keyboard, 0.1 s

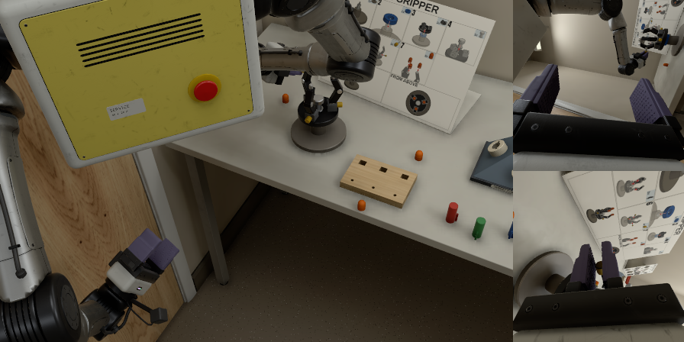R 24 952 1245, 74 51 43, 40 -85 34, 12. L -263 892 645, 69 -37 62, 10 90 42, 94. Base. Camera 1100, -6 73 68, 100 9 0

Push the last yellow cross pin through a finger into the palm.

R> a4 f12 s2 i2 e1 l1 x12
